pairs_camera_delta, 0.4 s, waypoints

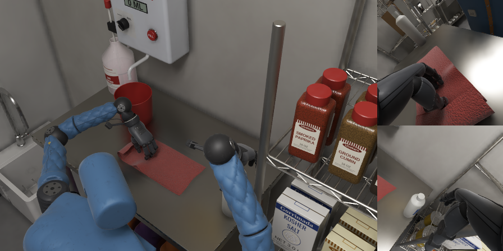R 131 133 1102, 4 74 68, 64 -54 55, 96, tips 17 -13 122, 29 106 124, 6 107 125, -18 107 121. L -191 115 1654, 1 71 70, -77 -44 46, 32, tips 16 -24 124, 26 -73 124, 6 -72 124, -15 -70 121. Camera 2116, -4 -73 -68

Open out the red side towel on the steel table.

R: position x=+0 y=+0 z=+0 rotation rx=+0.0 ry=+0.0 rz=+0.0 | L: position x=-4 y=-1 z=+4 rotation rx=+0.0 ry=-0.2 rz=+0.2 grip=+19 thumb thumb_x=+0 thumb_y=+8 thumb_z=+0 index index_x=+1 index_y=-13 index_z=+0 middle middle_x=+0 middle_y=-8 middle_z=+0 ring ring_x=-1 ring_y=-8 ring_z=+0
